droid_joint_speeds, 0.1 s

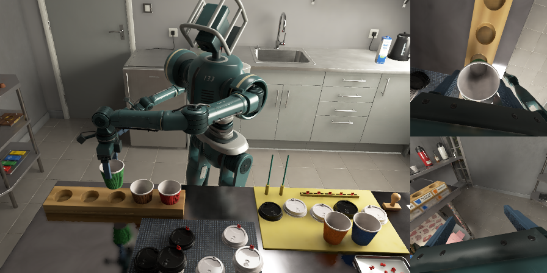R joints -48 33 20 133 13 -22 26, 362 -370 85, 93 0 -38, 0 -100 0, 110. L joints 94 9 -94 55 -85 89 4, 580 54 185, 0 0 -100, -67 -74 0, 82. Torso joints 502. Base. Camera 952 975 898, -57 -64 -52, -76 66 3

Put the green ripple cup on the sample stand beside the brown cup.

[-0.01, 0.00, 0.01, 0.01, 0.00, 0.01, 0.00, 0.00, -0.30, -0.01, -0.11, -0.01, -0.16, -0.30, 0.01, 0.27, 0.000, 0.000, 0.000, 0.00]
